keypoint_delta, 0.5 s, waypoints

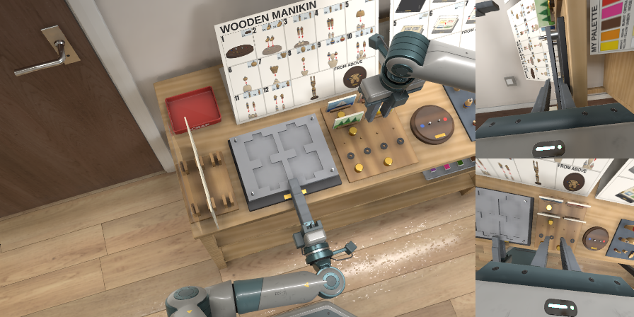R 284 1065 508, 0 100 0, 95 0 31, 28. L 85 1199 372, -29 -1 96, 0 100 1, 20. Base. Camera 1233, -5 94 35, 100 5 0

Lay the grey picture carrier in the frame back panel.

R495520525519500482481500518 L503503482502495500502509500 B500501500
